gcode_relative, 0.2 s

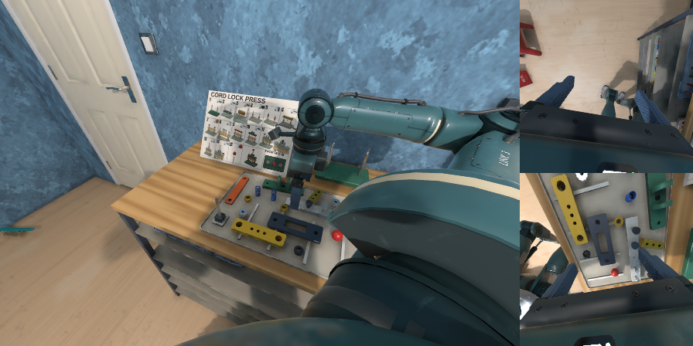R 293 -378 981, 0 0 -100, 44 -90 0, 110. L 365 301 1036, 17 3 -98, 17 -99 0, 110. Base. Head -42 38. Camera 93 -58 1317, 58 -53 -62, -67 -74 0

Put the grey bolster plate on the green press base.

T1 G91 G1 X-0.7 Y0.7 Z-6.0 A0.0 B0.0 C0.0 S70.0
